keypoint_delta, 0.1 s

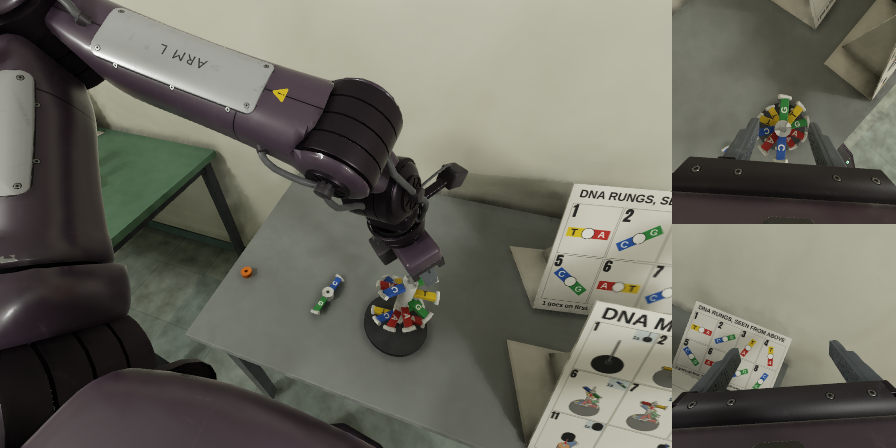R 798 164 37, 8 20 98, 90 -43 1, 110. L 133 367 256, 42 89 17, 36 1 -93, 60. Base. Head 26 47. Camera 620, 0 73 68, 100 0 0

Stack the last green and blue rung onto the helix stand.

R500500500500500500500500500 L495501501501499502500499501 B500500500 E500500
